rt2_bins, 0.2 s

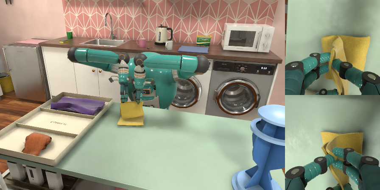R 468 -28 909, 45 15 -88, -86 -19 -47, 0, tips 0 -5 142, 12 8 145, -12 7 145. L 439 49 902, -2 -5 -100, 97 24 -3, 0, tips 0 7 142, 12 -9 145, -12 -11 145. Base. Camera 1433 367 1408, -88 -26 -41, -29 96 1

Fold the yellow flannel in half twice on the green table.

0 133 129 133 132 114 128 218 128 119 131 128 135 130 128 135 130 128 128 128 128 128 128 255 128 128 128 128 128 128 128 128 128 128 128 128
